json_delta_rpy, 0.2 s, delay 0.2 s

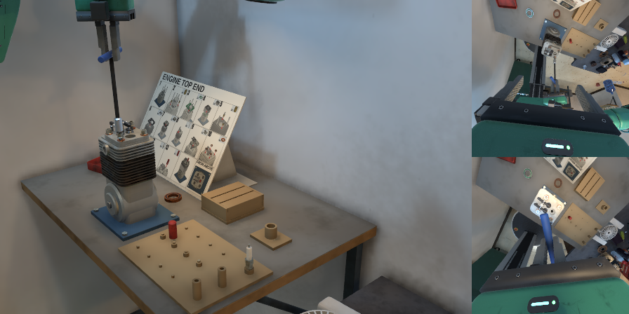R 357 -120 410, 1 -1 -100, 51 -86 1, 13. L 604 -61 558, -55 -7 -83, -1 -100 9, 110. Base. Camera -347 -987 610, 74 56 -38, 60 -80 -1

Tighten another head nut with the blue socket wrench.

{"right": {"position": {"x": 1.1, "y": -0.2, "z": -4.7}, "grip": 0.00}}
